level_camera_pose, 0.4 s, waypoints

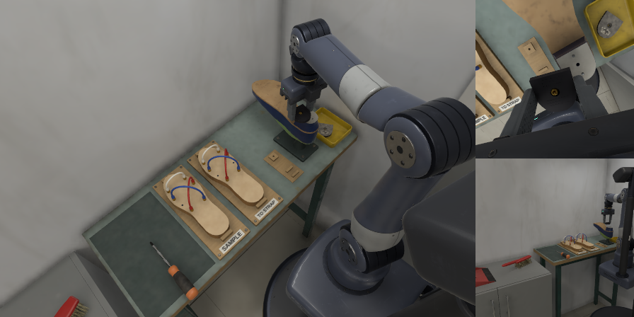R 123 666 591, 0 100 0, 86 0 51, 49. Base. Camera 884, -6 83 55, 100 7 0
R531667398500600500586500551049 B500500500

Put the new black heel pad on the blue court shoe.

R537669404500600500575500567039
